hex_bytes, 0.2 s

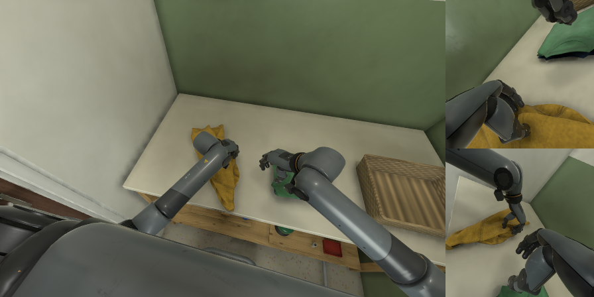R 173 553 289, 0 100 0, -52 0 85, 46, tips 17 16 123, 26 78 124, 6 78 124, -15 78 121. L 28 656 412, 0 100 0, -69 0 -73, 34, tips 17 -22 124, 26 -72 125, 6 -72 124, -15 -72 121. Base. Head 14 54. Camera 1475, 0 81 58, 100 0 0

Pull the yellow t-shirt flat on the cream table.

80080080080080080085B800800800800800800800800800800800800800800800800800800BD58007ED80080080E80080081C80080281F800800800800800800
